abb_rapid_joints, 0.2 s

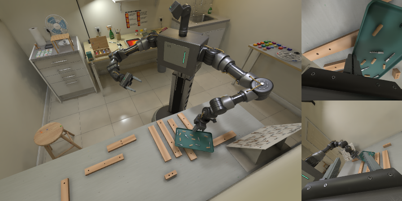R joints 61 44 -62 103 -24 32 -83, 536 -68 361, 0 100 0, 87 0 -49, 70. L joints 91 66 -117 116 -51 -9 70, 440 378 86, 16 -21 -96, 90 43 5, 2. Torso joints 786. Base. Camera 1057 451 975, -55 -42 -73, -59 80 -2
T_ROB_R: MoveAbsJ [61.2,44.1,-62.0,102.7,-23.8,32.5,-82.7], vmax, fine, tool0;
T_ROB_R: g_MoveTo 70.2;
T_ROB_L: MoveAbsJ [90.7,65.8,-116.8,115.7,-50.6,-9.0,70.1], vmax, fine, tool0;
T_ROB_L: g_MoveTo 2.3;
Set_torso [785.7];
Set_base [0.0,0.0,0.0];

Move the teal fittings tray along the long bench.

T_ROB_R: MoveAbsJ [61.2,44.2,-62.0,102.8,-23.8,32.5,-82.7], vmax, fine, tool0;
T_ROB_L: MoveAbsJ [90.7,65.4,-116.9,117.7,-51.7,-6.5,57.6], vmax, fine, tool0;
T_ROB_L: g_MoveTo 0.0;
